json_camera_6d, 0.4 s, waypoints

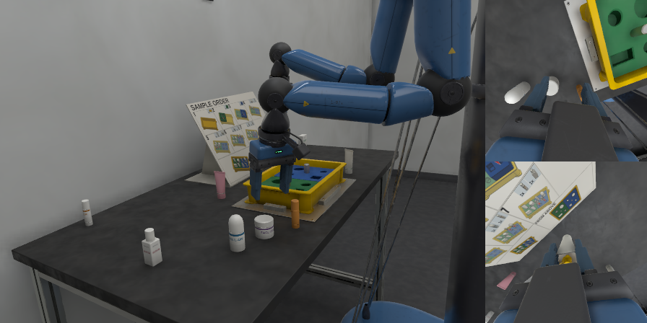R 122 -153 1310, -2 91 41, 90 -17 41, 35. L 64 66 854, -2 90 44, 91 -16 38, 65. Base. Camera 1167, -6 -96 -26
{"right": {"position": [0.122, -0.153, 1.310], "rotation": [-0.441, -0.375, 0.816, 0.897, -0.167, 0.409], "gripper": 0.035}, "left": {"position": [0.064, 0.066, 0.854], "rotation": [-0.417, -0.409, 0.812, 0.909, -0.164, 0.384], "gripper": 0.065}, "base": [0.000, 0.000, 0.000]}

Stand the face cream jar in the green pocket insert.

{"right": {"position": [0.105, -0.118, 1.214], "rotation": [-0.605, -0.340, 0.720, 0.795, -0.203, 0.572], "gripper": 0.000}, "left": {"position": [0.047, 0.101, 0.822], "rotation": [-0.458, -0.369, 0.809, 0.889, -0.171, 0.426], "gripper": 0.065}, "base": [0.000, 0.000, 0.000]}
